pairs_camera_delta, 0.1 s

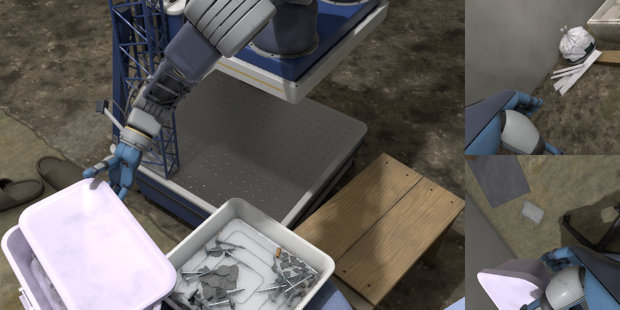R -259 71 952, -52 56 -64, -5 74 68, 81, tips 13 -11 103, 18 88 104, 3 88 105, -10 89 103. L 704 -353 1089, 0 70 71, -80 -43 42, 81, tips 13 10 103, 18 -89 104, 3 -89 105, -11 -90 102. Camera 1321, 0 -70 -71

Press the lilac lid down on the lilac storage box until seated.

R: thumb thumb_x=+0 thumb_y=+0 thumb_z=+0 index index_x=+0 index_y=+0 index_z=+0 middle middle_x=+0 middle_y=+1 middle_z=-1 ring ring_x=+0 ring_y=+1 ring_z=+0 | L: position x=+0 y=+0 z=+0 rotation rx=-0.1 ry=+0.0 rz=+0.0
